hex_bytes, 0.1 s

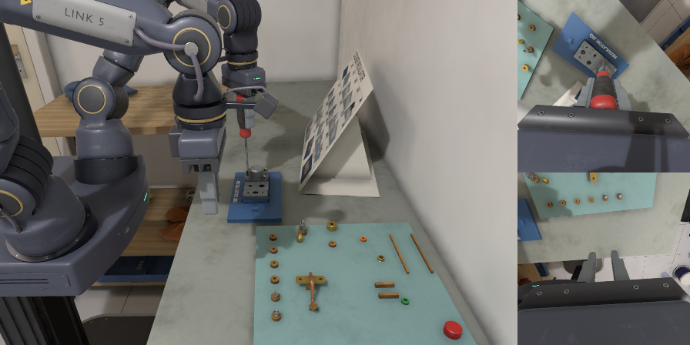R -81 303 487, 0 100 0, -1 0 -100, 24. L -42 313 838, 0 100 0, -55 0 84, 29. Base. Camera 1350, -2 47 88, 100 4 0

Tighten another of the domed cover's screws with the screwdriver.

800800800800800800C7C8028068067FC808539FCB800800800
